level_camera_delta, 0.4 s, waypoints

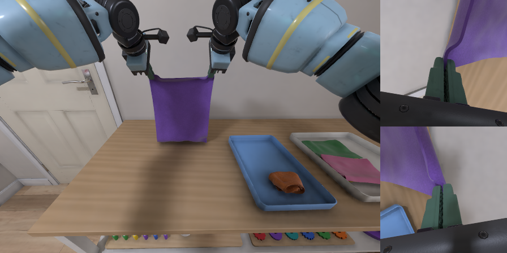R 79 82 509, -8 72 69, -1 -69 72, 2. L -147 88 506, 6 72 69, 2 69 -72, 3. Base. Head 0 32. Camera 1187, 0 53 85, 100 0 0

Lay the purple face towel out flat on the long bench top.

R504614381491500500498 L501611381491501500497 B500500500
